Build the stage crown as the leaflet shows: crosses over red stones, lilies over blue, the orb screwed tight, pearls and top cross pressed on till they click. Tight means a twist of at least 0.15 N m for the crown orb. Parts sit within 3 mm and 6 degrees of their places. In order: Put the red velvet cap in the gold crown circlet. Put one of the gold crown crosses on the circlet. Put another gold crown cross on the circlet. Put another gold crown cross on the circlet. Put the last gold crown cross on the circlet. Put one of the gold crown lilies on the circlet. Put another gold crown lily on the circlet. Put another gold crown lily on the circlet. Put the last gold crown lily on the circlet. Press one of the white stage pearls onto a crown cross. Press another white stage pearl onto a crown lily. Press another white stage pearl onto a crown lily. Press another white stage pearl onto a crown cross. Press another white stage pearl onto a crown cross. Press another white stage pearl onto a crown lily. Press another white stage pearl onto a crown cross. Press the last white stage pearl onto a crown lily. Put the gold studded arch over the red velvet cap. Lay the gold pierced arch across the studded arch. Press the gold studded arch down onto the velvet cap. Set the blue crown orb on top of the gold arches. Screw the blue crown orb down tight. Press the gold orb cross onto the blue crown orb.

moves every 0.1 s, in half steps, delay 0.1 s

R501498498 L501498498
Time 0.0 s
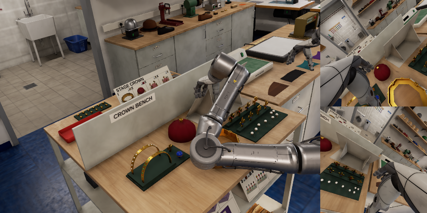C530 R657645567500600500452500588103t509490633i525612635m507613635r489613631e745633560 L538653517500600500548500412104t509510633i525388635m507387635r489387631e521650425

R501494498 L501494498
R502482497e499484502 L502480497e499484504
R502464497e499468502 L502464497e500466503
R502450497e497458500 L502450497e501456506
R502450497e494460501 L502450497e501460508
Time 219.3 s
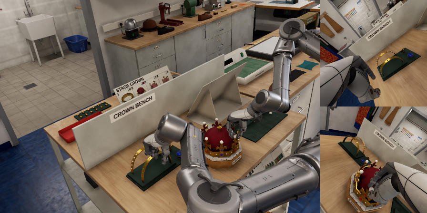C530 R564694501495600501417495556005t517539634i526560636m507559635r489547560e635597546 L480674449500600500567500426016t515472634i517427635m507453580r489456571e514618342

Rt499514495
Rt499514495
Rt498514495
Rt498514495i497488495
Rt498514495
R504498499t498514495
Rt499514495
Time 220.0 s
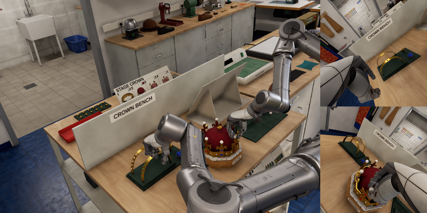C530 R564694501495600501417495556005t517538634i526560635m507559635r489547560e635597546 L480674449500600500567500426016t515472634i517427635m507453580r489456571e514618342

Rt499514495
Rt499514495
Rt499515495
Rt499515495m500498499
R504500499t499514495
R504504499t499514495e496500498
R504506499t499514495
R503506500t499514495
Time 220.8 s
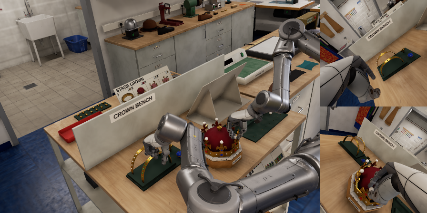C530 R564695501495600501417495556005t517538634i526560635m507559635r489547560e634597546 L480674449500600500567500426016t515472634i517427635m507453580r489456571e514618342

Rt499514495
R503504500t499515495
Rt499515495
Rt499515495
Rt499515495
Rt499507498i498494498m500499500
R504502499t500499500i500499500m500499500
R504500499i500501500m500501500
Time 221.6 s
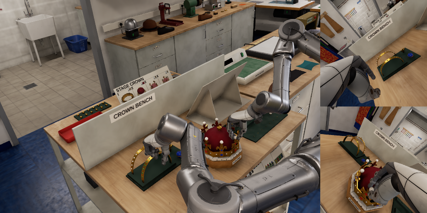C530 R564695501495600501417495556005t516538634i526560635m507559635r489547560e634598546 L480674449500600500567500426016t515472634i517427635m507453580r489456571e514618342

hold
Rt500500499i500501500m500502500
Rt500499500i500501500m500502500
R503500500t499495500i500505499m500507500
Rt499494500i500508499m500510500r500498505
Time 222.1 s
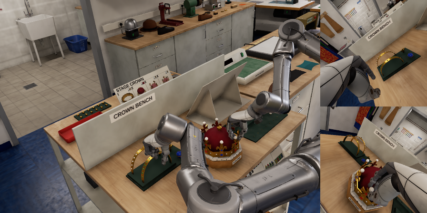C530 R564695501495600501417495556010t516535634i527563636m507561635r489547560e634598546 L480674449500600500567500426016t515472634i517427635m507453580r489456571e514618342

Rt499496500i499506500m500507501
Rt500500501m500502501r500499506
R503488500i499500500r500499506
R504464502500498500500t500502500i500499500r500499505
R513448510500492500500r500499503
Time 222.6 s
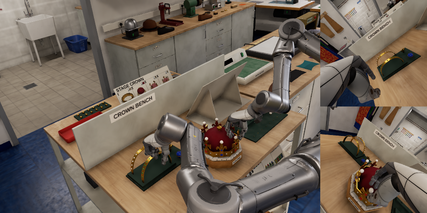C530 R564694501495600501417495556021t515532635i526569635m507569635r489544569e634597546 L480674449500600500567500426016t515472634i517427635m507453580r489456571e514618342

R530446529500484500500e572460517
R547464555500478500500e601474532
R561498571499476498500r500500501e613508546
R566524580499474498500e618532549
R566534580499474498500e616536540
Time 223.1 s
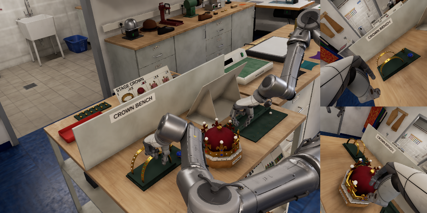C530 R575686514496600501408496540019t516533634i526569635m507569635r489544571e656591553 L480674449500600500567500426016t515472634i517427635m507453580r489456571e514618342

R566534578502474499500e614530529
R568532576502474499500e605526515
R566532577499476498500
R568532579499476498500
R566532580500474500500
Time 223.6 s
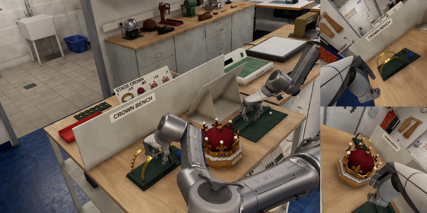C530 R592696535497600500401497516019t516533634i526569635m507569635r489544571e686599560 L480674449500600500567500426016t515472634i517427635m507453580r489456571e514618342

R566534580500474500500
R566532578500474497500
R565532576500476497500
R563532577500476497500
R563530577502474499500e503502500
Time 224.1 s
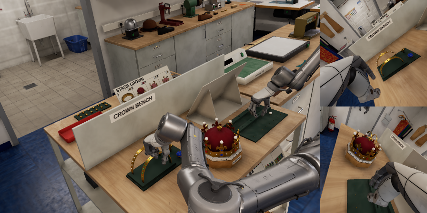C530 R610705557498600500400498492019t516533634i526568635m507569635r489544571e703600558 L480674449500600500567500426016t515472634i517427635m507453580r489456571e514618342

R565530579502474499500e507518505
R568534579500476497500e512534508
R566534578499476498500e510548512
R565534576499474498500e513556512
R562532573500476497500e509560513
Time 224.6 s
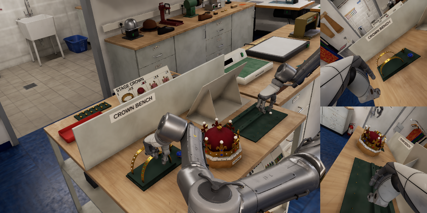C530 R627714579498600500406498467019t516533634i526568635m507569635r489544571e707606559 L480674449500600500567500426016t515472634i517427635m507453580r489456571e514618342

R559528568500478497500e505558512
R546526553500482497500e496552511
R529526533502488499500e495546510
R514518517502494499500e495532507
R505506503
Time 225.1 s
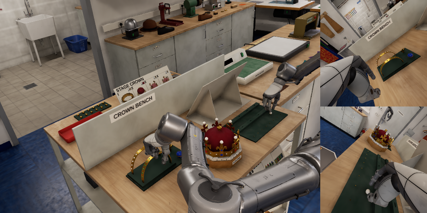C530 R639722594500600500412500452019t516533634i526568635m507569635r489544571e709620561 L480674450500600500567500426016t515472634i517427635m507453580r489456571e514618342

R502500499
R500498497500500500500
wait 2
L502498499
hold
R500498497
hold
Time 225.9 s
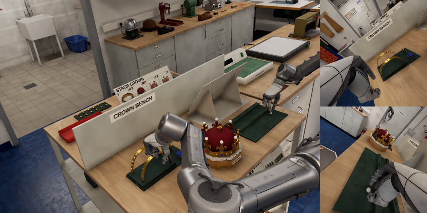C530 R639723594500600500413500451019t516533634i526568635m507569635r489544571e709622562 L480674450500600500567500426016t515472634i517427635m507453580r489456571e514618342

hold
R496510495
R492522494e494528505
R495522497e494530505
R499518498
hold
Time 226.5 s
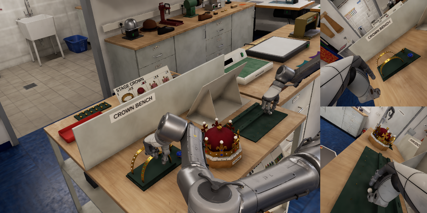C530 R638726594500600500413500451019t516533634i526568635m507569635r489544571e709626562 L480674450500600500567500426016t515472634i517427635m507453580r489456571e514618342

hold
hold
Rt500503500i500497500m500496500
R502500499t501504500i500495500m500495500
Rt501504500m500494500
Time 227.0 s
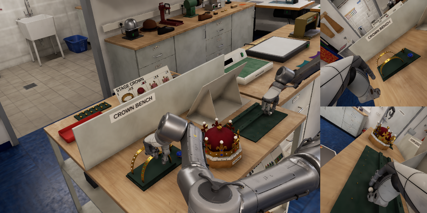C530 R638728594500600500413500451016t516534634i526567635m507566636r489544571e708626562 L480674449500600500567500426016t515472634i517427635m507453580r489456571e514618342

Rt501504500i500495500m500494500
Rt501504500i500495500m500494500
Rt500499500i499500500m500494500
Rt500503499i499497499m500499499
Rt501509497i499495498m499498498r500500498
